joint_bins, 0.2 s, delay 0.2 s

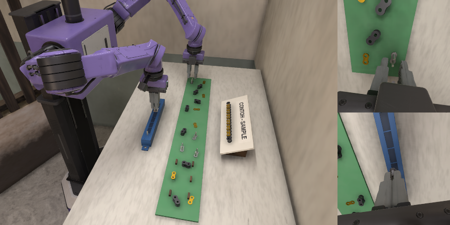R joints 119 38 66 122 -47 -88 7, 393 -92 84, 0 0 -100, -100 -9 0, 4. L joints 136 41 33 111 -44 -71 -22, 474 232 49, 0 0 -100, -100 -4 0, 22. Torso joints 671. Base. Camera 656 -802 643, -22 75 -62, 96 28 0

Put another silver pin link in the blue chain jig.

129 129 128 129 128 128 128 1 128 128 128 128 128 128 128 60 128 128 128 128
